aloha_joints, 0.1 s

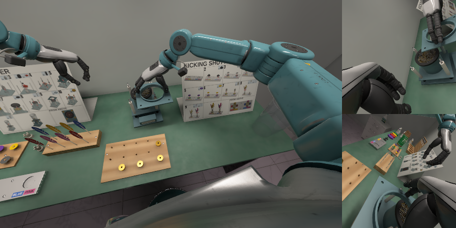R joints 95 37 -83 92 100 -57 -21, 534 -74 192, 0 3 -100, 29 96 3, 96, tips 3 -8 121, 24 129 112, 4 114 125. L joints 83 29 -44 68 76 -85 -24, 634 189 253, 0 0 -100, -59 80 0, 19, tips 15 -30 125, 21 -64 126, 4 -64 125. Torso joints 266. Base. Head -19 53. Camera 155 -24 532, 57 -20 -80, -33 -95 0
[1.455, 0.508, -0.766, 1.195, 1.328, -1.477, -0.425, 0.20, 0.015, -0.030, 0.125, 0.021, -0.064, 0.126, 0.004, -0.064, 0.125, 1.652, 0.638, -1.456, 1.609, 1.746, -1.001, -0.367, 1.00, 0.003, -0.008, 0.121, 0.024, 0.129, 0.112, 0.004, 0.114, 0.125, 0.266, 0.000, 0.000, 0.000, -0.331, 0.921]

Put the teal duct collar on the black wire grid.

[1.455, 0.508, -0.766, 1.196, 1.329, -1.477, -0.424, 0.20, 0.015, -0.030, 0.125, 0.021, -0.065, 0.126, 0.004, -0.064, 0.125, 1.651, 0.576, -1.446, 1.515, 1.753, -1.013, -0.403, 1.00, 0.003, -0.006, 0.122, 0.024, 0.128, 0.112, 0.004, 0.111, 0.126, 0.266, 0.000, 0.000, 0.000, -0.329, 0.921]
